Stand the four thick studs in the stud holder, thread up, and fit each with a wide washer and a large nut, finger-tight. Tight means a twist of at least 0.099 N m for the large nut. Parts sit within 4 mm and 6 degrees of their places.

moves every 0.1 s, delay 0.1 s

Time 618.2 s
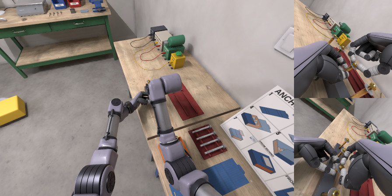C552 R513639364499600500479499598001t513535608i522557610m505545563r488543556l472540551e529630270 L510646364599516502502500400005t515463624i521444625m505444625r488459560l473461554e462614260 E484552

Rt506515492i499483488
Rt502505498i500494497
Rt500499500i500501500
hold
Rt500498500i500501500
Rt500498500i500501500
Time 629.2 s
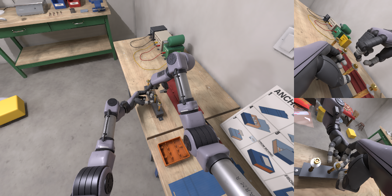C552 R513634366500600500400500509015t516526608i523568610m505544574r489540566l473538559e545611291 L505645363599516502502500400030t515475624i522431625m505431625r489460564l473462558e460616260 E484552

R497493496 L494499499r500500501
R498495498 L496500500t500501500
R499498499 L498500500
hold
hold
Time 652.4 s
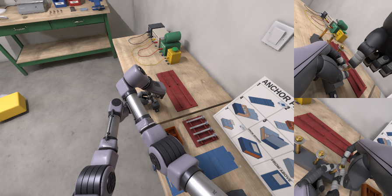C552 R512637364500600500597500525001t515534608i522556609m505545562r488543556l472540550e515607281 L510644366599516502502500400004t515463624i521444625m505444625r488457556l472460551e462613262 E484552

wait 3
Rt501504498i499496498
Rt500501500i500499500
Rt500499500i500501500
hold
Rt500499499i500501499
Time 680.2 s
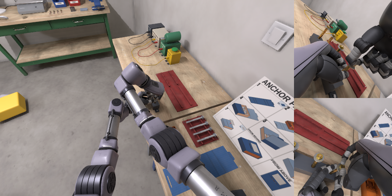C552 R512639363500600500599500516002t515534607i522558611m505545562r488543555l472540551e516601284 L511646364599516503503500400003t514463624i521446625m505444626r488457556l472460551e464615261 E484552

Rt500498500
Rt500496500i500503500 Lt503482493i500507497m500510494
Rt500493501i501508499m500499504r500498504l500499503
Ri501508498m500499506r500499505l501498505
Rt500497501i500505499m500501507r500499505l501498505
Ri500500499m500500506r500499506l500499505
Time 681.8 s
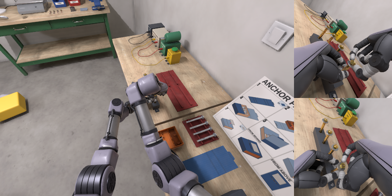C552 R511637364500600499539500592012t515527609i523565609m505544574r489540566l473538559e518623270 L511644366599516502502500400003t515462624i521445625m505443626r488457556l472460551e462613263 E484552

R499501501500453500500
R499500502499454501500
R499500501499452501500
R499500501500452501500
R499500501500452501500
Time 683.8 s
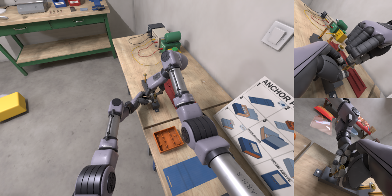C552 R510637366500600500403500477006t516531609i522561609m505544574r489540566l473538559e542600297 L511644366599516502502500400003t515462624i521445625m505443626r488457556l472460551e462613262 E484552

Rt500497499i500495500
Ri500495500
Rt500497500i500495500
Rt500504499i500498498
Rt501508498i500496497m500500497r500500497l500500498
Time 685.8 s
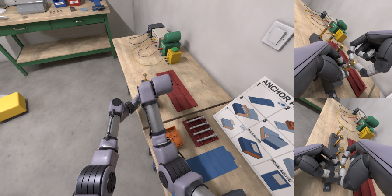C552 R512637365499600500515500599002t515533608i522556609m505545563r488542556l472540551e523626271 L511644365599516502502500400003t515462625i521445625m505443625r488457556l472460551e462613262 E484552

R497502497499553499500
R496502497499553499500 Lt502484494
R496502497499551499500
R496502497499549499500
R497502497499539499500
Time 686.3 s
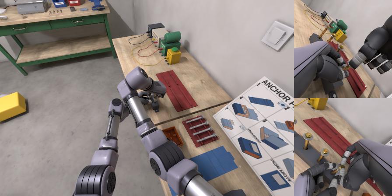C552 R512639364499600500591500542002t516534607i522557610m505545563r488543556l472540551e517613277 L512646364599516503503500400002t515462624i521445625m505444625r488457556l472460551e464615261 E484552

R498501497499521499500
R498501497
hold
hold
Rt500504499i499494497
Rt500501500i500499500
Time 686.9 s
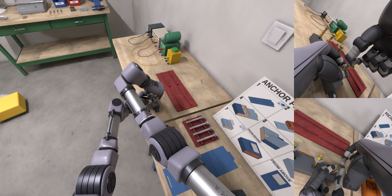C552 R512639363500600500599500516002t516534607i522557610m505545563r488543556l472540551e517600284 L512646364599516503503500400002t515462624i521445625m505444625r488457556l472460551e464615261 E484552

R498502498500500500500t500499500i500501500
hold
R498502498t500498500i500501500
Rt500498500i500501500
Rt500495500i500504500
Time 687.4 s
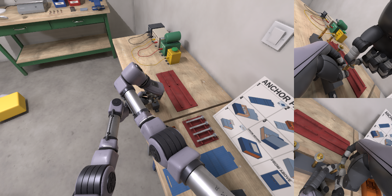C552 R512639363500600500599499516004t516533607i522559611m505545563r488543556l472540551e516601284 L512646364599516503503500400002t515462624i521445625m505444625r488457556l472460551e464614261 E484552

Rt500495500i501508499m500499505r500498504l500499503
Rt500496501m500498507r500497506l501498505
Rt499499501i500503499m500498508r500497507l501498506
R499500500500493500500m500500506r500499506l500499505
R499500500500476501500m500501504r500500504l500500504
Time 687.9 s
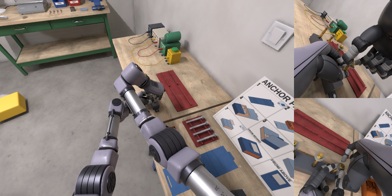C552 R512639363501600500598499518011t516528608i523566610m505543570r489540562l473538556e516601284 L512646364599516503503500400002t515462624i521445625m505444625r488457556l472460551e464614261 E484552

R500501499500462500500i500499500m500501503
R502501498500455499500r500500501
R501500500500451500500r500500501
R500500501500449500500
R500500501500450500500
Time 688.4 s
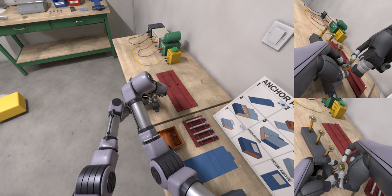C552 R511637365500600500559500581011t515528608i522565609m505544574r489540566l473538559e516619273 L511644365599516502502500400002t515461624i521445625m505444625r488457556l472460551e462613263 E484552

R500500501500450500500
R500500501501450500500
R499500501500450501500
R499500502500449501500
R499500503500450501500
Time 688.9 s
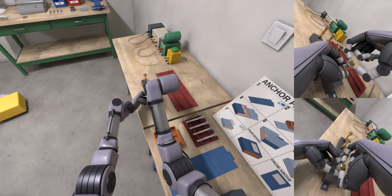C552 R511638365501600500469500595011t515528608i522565609m505544574r489540566l473538559e527628272 L511644366599516502502500400002t515461624i521445625m505443625r488457556l472460551e462613263 E484552

R498500502499450501500
R498500501499450500500
R498500501499449501500
R498500501498450501500
R498499500499454501500
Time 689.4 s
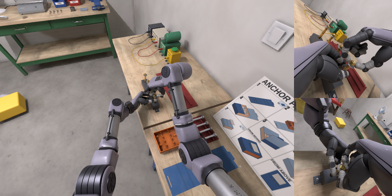C552 R511639365501600501404500529011t515528608i522565609m505544574r489540566l473538559e543621285 L512646364599516503503500400002t515461624i521445625m505444625r488457556l472460551e464615261 E484552

R498498499499471501500
R499499499499489501500
hold
hold
hold
hold
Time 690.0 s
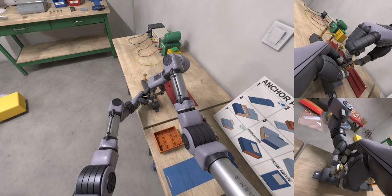C552 R511639365499600500400499493011t515528608i522565609m505544574r489540566l473538559e545609293 L512646364599516503503500400002t515461624i521445625m505444625r488457556l472460551e464614261 E484552

R499501499
hold
Lt501484494
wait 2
Rt501503500i500497500
Rt500505500i499495500
L497501500
Rt500503500i500495500
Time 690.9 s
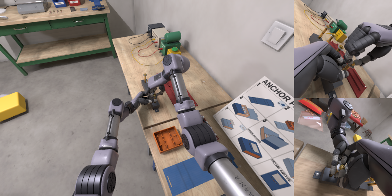C552 R511639365500600500400500493006t515531608i522561610m505544574r489540566l473538559e545609293 L512646364599516503503500400002t514461624i521445625m505444625r488457556l472460551e464614261 E484552

Rt500497500i499495500
Ri499495500
Ri499495500
Rt501504499i500497498m500500499r500500499
Rt501509497i499494496m500500497r500500497l500500498
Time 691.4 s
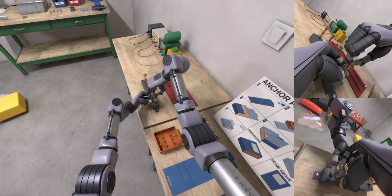C552 R510637366499600500400499495005t515529608i522555610m505544574r489540566l473538559e543607294 L511644366599516502502500400002t514461624i521445625m505444625r488457556l472460551e462612263 E484552

Rt501513495i499492493
Rt501509497i500493495m500500497r500500497l500500497
R499500500t501506498i500494497m500500497r500500497
R499500500500511500500t501504499i500495498m500500497l500500498
R500500500500531500500m500500497r500500497l500500498
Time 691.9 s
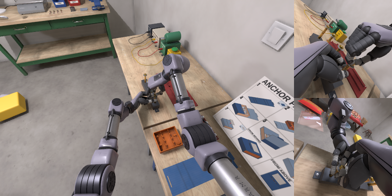C552 R510637366500600500400500497002t515533608i522556610m505544570r489540562l473538556e543607294 L511644366599516502502500400002t514461624i521445625m505444625r488457556l472460551e462612263 E484552

R501501499500545500500t501505498i499494497m500500497r500501497l500500498 L496501499
R501502498500550500500t501506498i499493496m500500497l500501498 L495500499
R501502499500551500500t501507497i499492495m500500497r500501497l500501498 L495500499
R501502499500550500500t502508497i499491495m500500497r500501498l500501498
R501502498500551499500t502509496i499490494l500501498
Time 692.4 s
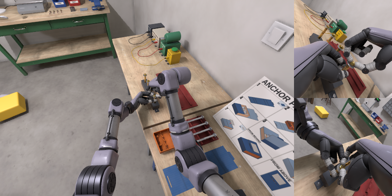C552 R511639365499600500432500573002t515533608i522556610m505544565r488541557l473539553e540626280 L512646364599516503503500400002t514461624i521445625m505443626r488457556l472460551e464615260 E484552

R500501497500549499500t502510495i499489493m500501498r500501499
R499501497500549499500r500501499l500501499 L494501500
R498502496500551499500t502510496
R498501496500550499500
R498501496499551499500
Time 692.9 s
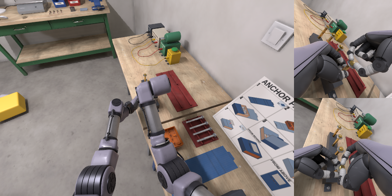C552 R512639364499600501520500598002t515534608i522556610m505545563r488543556l472540551e524628269 L512646364599516503503500400002t514461624i521445625m505444625r488457556l472460551e464615260 E484552

R497501497499550499500
R496501497499550499500
R496502497499549499500 Lt503484494
R495502498499545500500
R496502497499539500500
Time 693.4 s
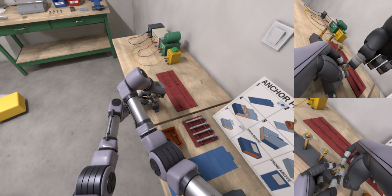C552 R512639364500600501591500542001t515534608i522557610m505545563r488543556l472540551e517613277 L511646364599516503503500400002t514461624i521445625m505443625r488457556l472460551e464615260 E484552

R497502497499522499500
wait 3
Rt501506498i500492496
Rt500501499i500498499
Rt500499500i500501500
hold
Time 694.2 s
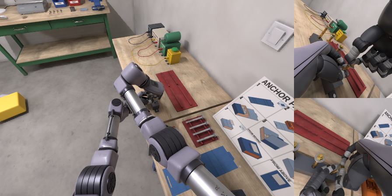C552 R512639363501600501599499516002t516534608i522557610m505545563r488543556l472540551e516600284 L512646364599516503503500400002t515461624i521445625m505443625r488457556l472460551e464615260 E484552

Rt500498500i500501500
Ri500501500
Rt500496500i500504500
Rt500495500i501507499m500499504r500499504l500499503
Rt500497500i501507499m500499506r500499505l500499504
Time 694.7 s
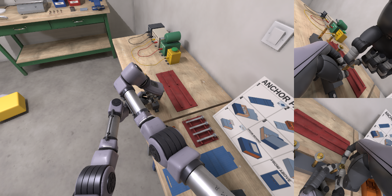C552 R512639363501600500599499516007t516531608i522561610m505545563r488543556l472540551e516600284 L512646364599516503503500400002t515461624i521445625m505443626r488457556l472460551e464615260 E484552

Rt500499501i500503500r500499506l500499504
R498500500500495501500m500500506r500499505l500499504
R498500500500478501500i500498500m500500506r500499505l500499504
R499500499500463500500r500499504l500499504
R500501498500456500500
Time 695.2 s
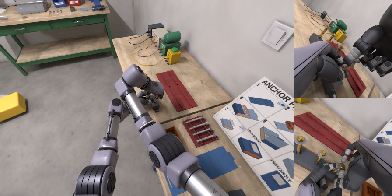C552 R511639363500600500593500537010t515529609i522564610m505544572r489541564l473538558e516606281 L512646364599516503503500400002t515461624i521445625m505443626r488457556l472460551e464615260 E484552

R500501500500451500500m500500501
R500500501500450500500
R499500501501450500500
R499500501501450500500
R499501500500451500500
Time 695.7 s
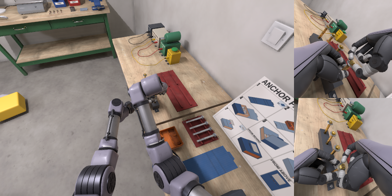C552 R512639364500600500526500597010t516529609i522564610m505544574r489540566l473538560e520625269 L512646364599516503503500400002t515461624i521445625m505443626r488457556l472460551e464615261 E484552

R499500501500450500500
R498500501500449501500
R497500501499450501500
R497500501499450501500
R498500501499451501500
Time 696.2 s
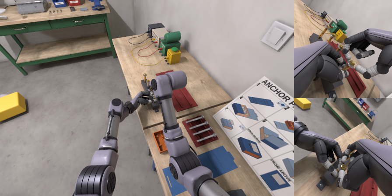C552 R512639364501600501437500578010t516529609i522564610m505544574r489540566l473538560e535628275 L512646364599516503503500400002t515461624i521445625m505443626r488457556l472460551e464615261 E484552

R498500501499450501500
R497500501499449501500
R497500501499452501500
R498499500499470501500
R498499499499489501500
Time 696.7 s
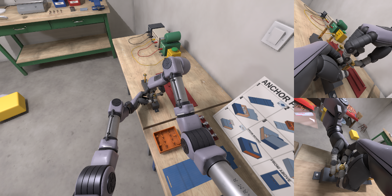C552 R511639365500600501400500499010t516529609i522564610m505544574r489540566l473538560e544613291 L512646364599516503503500400002t515461624i521445625m505443626r488457556l472460551e464615260 E484552

hold
hold
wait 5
Rt500503500i500497500
Rt500505500i500495500
hold
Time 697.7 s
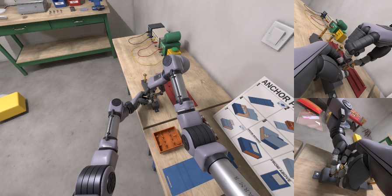C552 R511639365500600500400500495008t516530609i522562610m505544574r489540566l473538560e544609292 L512646364599516503503500400002t515461624i521445625m505443626r488457556l472460551e464615261 E484552

Ri500495500
Rt500498500i500495500
Ri499495500
Rt500501499i500499499
Rt501506497i500496496m500500498r500500498l500500498
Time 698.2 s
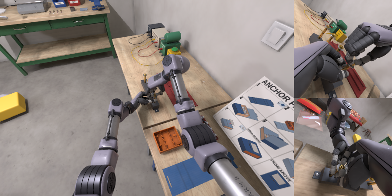C552 R511639365499600500400499495004t515531609i522556610m505544574r489540566l473538560e544609292 L512646364599516503503500400002t515461624i521445625m505443626r488457556l472460551e464615261 E484552

Rt501511495i499492494m500500497r500500497
Rm500500497l500500497
R498500499500509500500t501510496i499490495m500500497r500500497
R499500499500529500500m500500497r500500497l500500498
R500501499500544500500m500500497l500500498
R500501499500550500500t502510495i499490494m500500497r500500497l500500498
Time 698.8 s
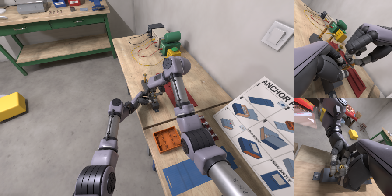C552 R511639365500600500401500514002t515533608i522556609m505544570r489540562l473538556e544615289 L512646364599516503503500400002t515461624i521445625m505443626r488457556l472460551e464615260 E484552

R500501498500551500500m500500497l500500498
R500501497500549500500m500500497r500501497l500501498
R499501497500550500500m500500497l500501498
R499501497500550500500
R498501496500551499500t503510496m500501498r500501498l500501498
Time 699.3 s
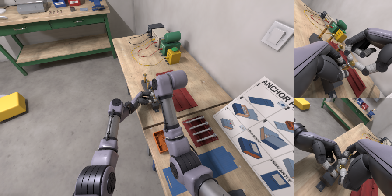C552 R512639365499600500453500588001t514534608i522556610m505544565r488541558l473539553e533629274 L512646364599516503503500400002t515461624i521445625m505443626r488457556l472460551e464615260 E484552

R498501496499550499500
R497502496499550499500
R497502496500549499500
R496502496500550499500
R496502497499550499500
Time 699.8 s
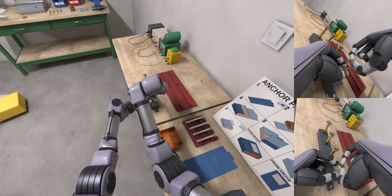C552 R512639364499600500545500589001t515535608i522557610m505545563r488542556l472540551e520624270 L512646364599516503503500400002t515461624i521445625m505443626r488457556l472460551e464615260 E484552

R496502497499549499500
R495502498499547500500
R496502498499540500500
R496501497499523500500
R497501498499508500500
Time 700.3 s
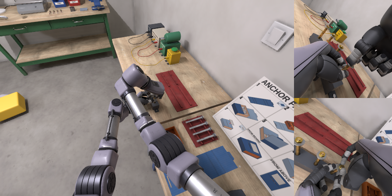C552 R512639364500600501597500523001t515535608i522557610m505545563r488542556l472540551e516603282 L511646364599516503503500400002t515461624i521445625m505443626r488457556l472460551e464615260 E484552

hold
Rt502508496i499488492r500501500l500501500
Rt501506498i499491495
Rt501502500i500497499r500500501l500500499
Rt500499500i500501500r500499500l500499500
hold
R497502498t500498500i500501500
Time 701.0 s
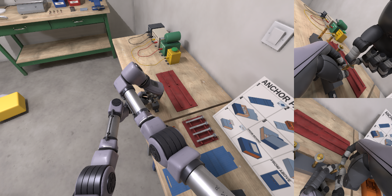C552 R511639363500600500599500516001t515535608i522558610m505545563r488542556l472540551e516600284 L512646364599516503503500400002t515461624i521445625m505443626r488457556l472460551e464615260 E484552

Rt500498500i500501500
Rt500496500i500503500
Rt500495500i501506499m500499504r500499503l500499503
Ri501506499m500500506r500499505l500499504
Ri500503499m500500506r500499508l501498505
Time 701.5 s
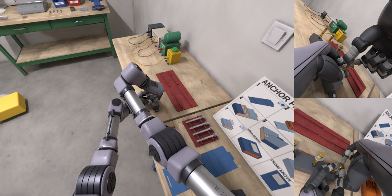C552 R511639363500600500599500516008t515530608i522563610m505544565r488541557l473539552e516600284 L512646364599516503503500400002t515461624i521445625m505443626r488457556l472460551e464615260 E484552

R498500500500496500500m500500506l500499505
R499500500500479500500i500499500m500499505r500499505l500499504
R499500500500463500500m500499504l500500503
R500501499500455500500
R500501500500451500500r500500501
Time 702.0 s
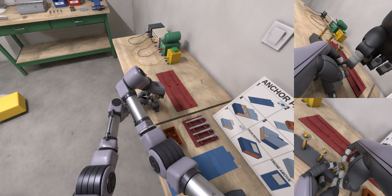C552 R511639363500600500585500552010t515528608i522564609m505543573r489540565l473537559e516611278 L512646364599516503503500400002t515461624i521445625m505443626r488457556l472460551e464615261 E484552

R500501501500451500500
R500501501501451500500
R499500501501450500500
R499500500500450500500
R498500501500451500500
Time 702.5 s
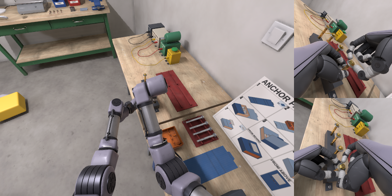C552 R512639364501600500509500600010t515529608i522564609m505543574r489540566l473537559e522627269 L512646364599516503503500400002t515461624i521445625m505443626r488457556l472460551e464615261 E484552

R498500501500450501500
R497500501499451501500
R497500502499451501500
R497501501499451501500
R498501500499450501500
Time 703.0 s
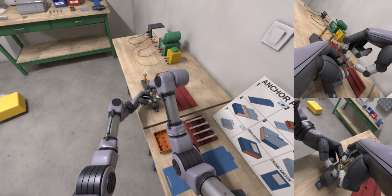C552 R511639365501600501425500566010t515529608i522564609m505543574r489540566l473537559e537627278 L512646364599516503503500400002t515461624i521445625m505443626r488457556l472460551e464615261 E484552

R497500500499450501500
R497499500499453501500
R498499500499470501500
R499499500499489501500
hold
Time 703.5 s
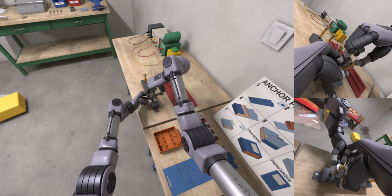C552 R511639365500600501400500498010t515529608i522564609m505543574r489540566l473537559e544611291 L512646364599516503503500400002t515461624i521445625m505443626r488457556l472460551e464615260 E484552

R498500499
Rt500501500i500499500
Rt500504500i499496500
hold
Rt500504500i499495500
Ri499495500
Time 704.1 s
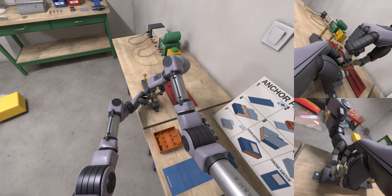C552 R511639365499600500400499497005t515532608i522561609m505543574r489540566l473537559e545610292 L512646364599516503503500400002t515461624i521445625m505443626r488457556l472460551e464615261 E484552

Rt500502500
Rt500497500i499495500
Rt500500499i500499499
Rt501504498i500496497m500500499r500500498l500500499
Rt501508497i499494496m500500497r500500497l500500497
R499501499500502500500t501504499i500497498
R499501499500519500500t501504499i500495498m500500497r500500497
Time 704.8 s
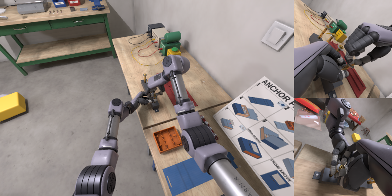C552 R511639365499600500400499497002t515533608i522556609m505543573r489540564l473537558e544610292 L512646364599516503503500400002t515461624i521445625m505443626r488457556l472460551e464615261 E484552

R500501499500538500500t501505499m500500497r500500497l500500498
R500501498500547500500m500500497l500500498
R500501499500550500500t501506498i500494497m500500497r500500497l500500498 Lt501486494m500512494
R500501498500549500500t501507497i499492496m500500497l500501498
R500501497500550500500i499491495m500500497r500501497l500501498
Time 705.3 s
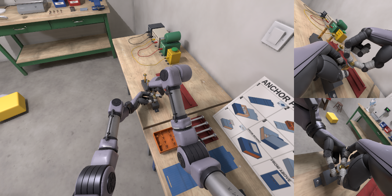C552 R511639365500600500419500559001t515533608i522556610m505543568r489540560l473537555e541625281 L512646364599516503503500400002t515461624i521445625m505443626r488457556l472460551e464615261 E484552

R499502497500550500500t502509496i499490494m500500497l500501498
R499502496500550499500i499489494r500501498l500501498
R499502496499551499500t502509496m500501498r500501498
R498502496499550499500r500501499l500501499
R497502496500549499500r500502499l500501499
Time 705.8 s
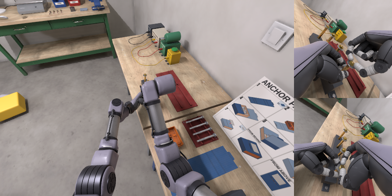C552 R512639364499600500501500600001t515534608i522557610m505544564r488541557l473539552e525628269 L512646364599516503503500400002t514462624i521445625m505444625r488457556l472460551e464615260 E484552

R497502496500550499500
R496502496499549499500
R495502496499550499500
R495502496499548500500
R494502496499545500500
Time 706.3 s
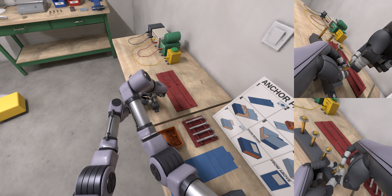C552 R512639364500600500581500558001t515535608i522557610m505544563r488543556l472540551e517615275 L512646364599516503503500400002t514462624i521446625m505444625r488457556l472460551e464615260 E484552

R495502496499532500500
R496502497499513500500
R496502497 Lt503484495i500506498m500510495
hold
Rt501507497i499490494
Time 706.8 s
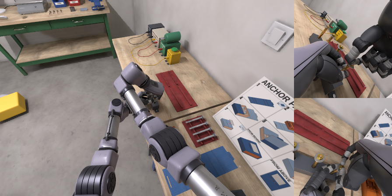C552 R512639363500600501599500515001t516535608i522557610m505544563r488543556l472540551e516600284 L512646364599516503503500400002t514462624i521446625m505444625r488457556l472460551e464615260 E484552

Rt501503498i500495497
Rt500499500i500499500
Ri500501500
Ri500501500
Rt500498500i500501500
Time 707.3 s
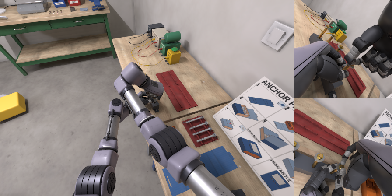C552 R511639363500600500599500516002t516534608i522558610m505544563r488543556l472540551e516600284 L512646364599516503503500400002t515461624i521445625m505444626r488457556l472460551e464615260 E484552

Rt500497500i500502500
Rt500494500i501506499m500500502r500499502l500499501
Rt500496500i501506499m500499506r500499505l500499504
Rt500497501m500498507r500499505l500499505
R499500499500499500500i500501500m500499507r500499505l500499505
